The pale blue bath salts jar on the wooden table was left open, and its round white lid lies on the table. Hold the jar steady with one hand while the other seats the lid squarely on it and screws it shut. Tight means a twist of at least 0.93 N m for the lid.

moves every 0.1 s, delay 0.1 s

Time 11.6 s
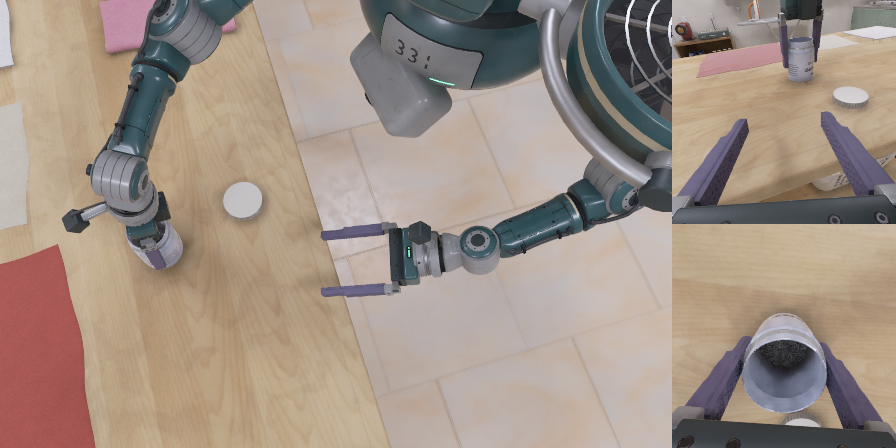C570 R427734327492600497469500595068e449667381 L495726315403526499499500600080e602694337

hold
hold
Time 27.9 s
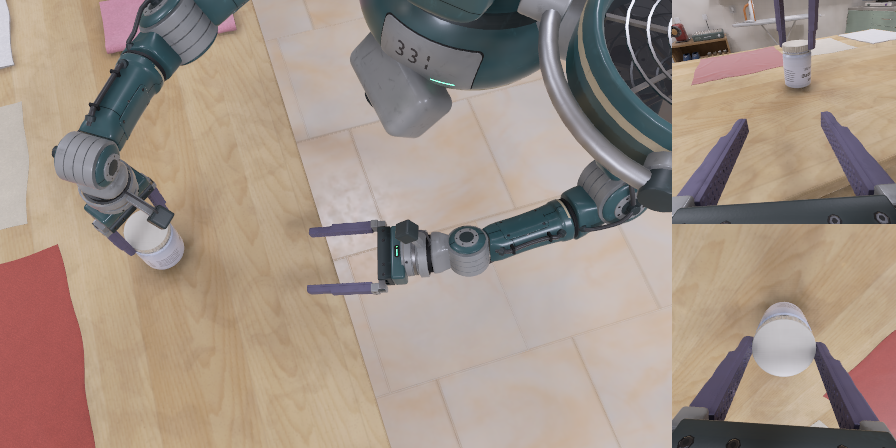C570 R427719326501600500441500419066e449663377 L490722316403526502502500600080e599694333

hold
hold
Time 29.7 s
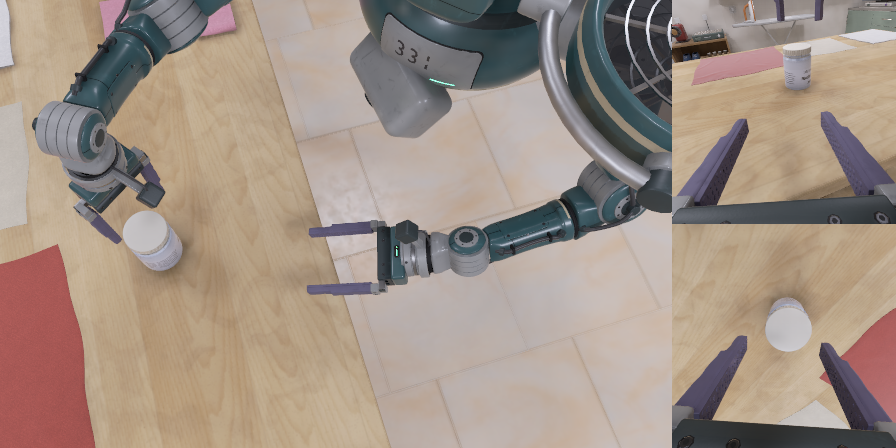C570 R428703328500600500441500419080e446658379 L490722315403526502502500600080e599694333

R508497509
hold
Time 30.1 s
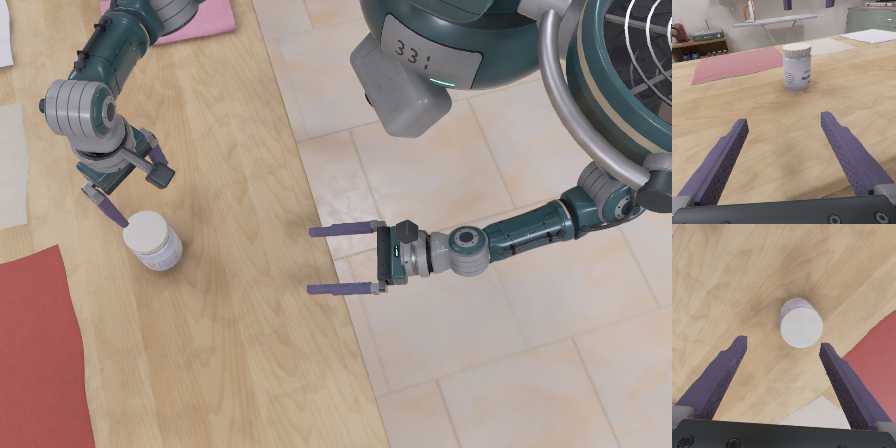C570 R432700332500600500441500419080e443656383 L490722315403526502502500600080e599694333

hold
hold
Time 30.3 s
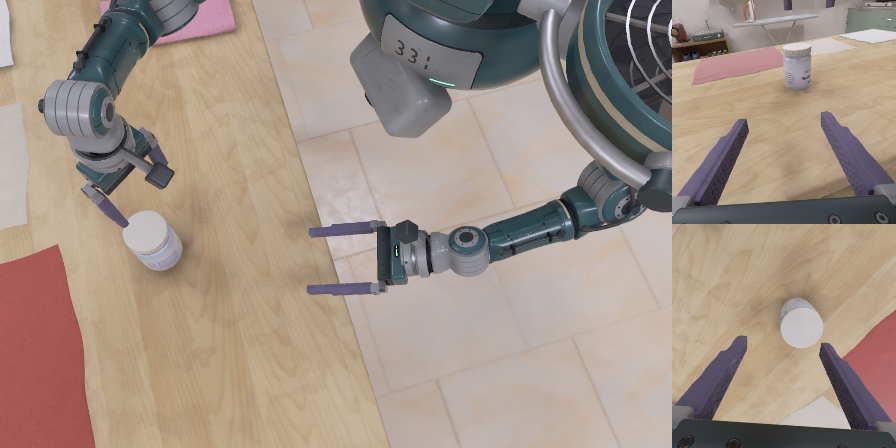C570 R432700332500600500441500419080e443656383 L490722315403526502502500600080e599694333

hold
hold
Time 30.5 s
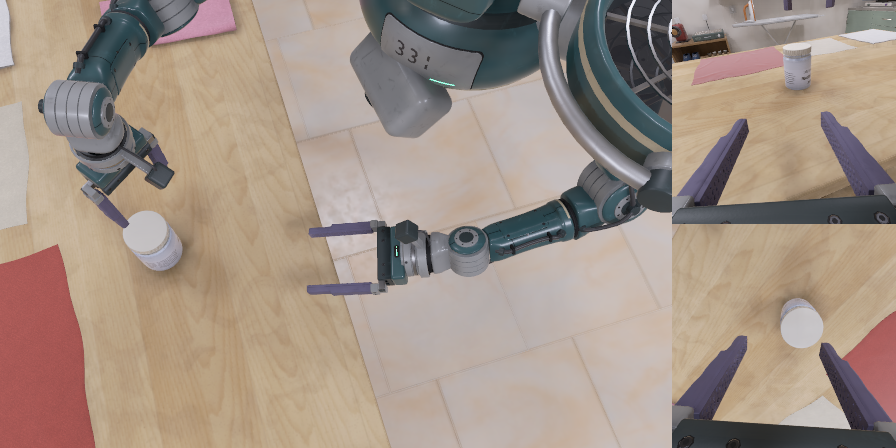C570 R432700332500600500441500419080e443656383 L490722315403526502502500600080e599694333

hold
hold
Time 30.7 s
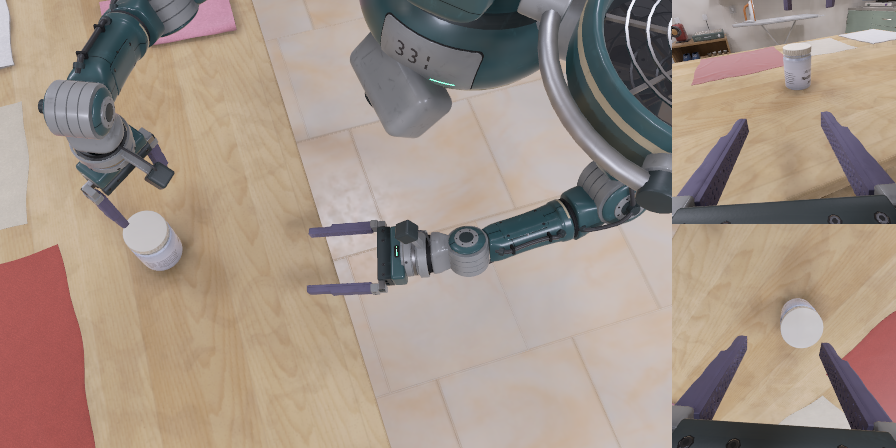C570 R432700332500600500441500419080e443656383 L490722315403526502502500600080e599694333

hold
hold
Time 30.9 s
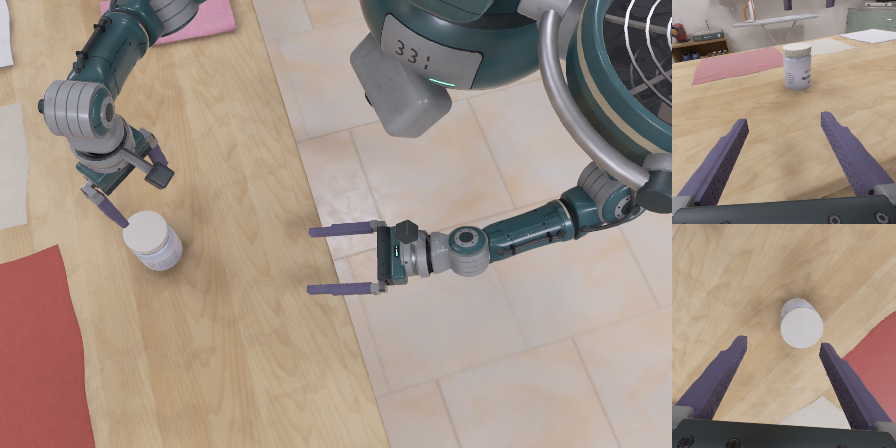C570 R432700332500600500441500419080e443656383 L490722315403526502502500600080e599694333

done
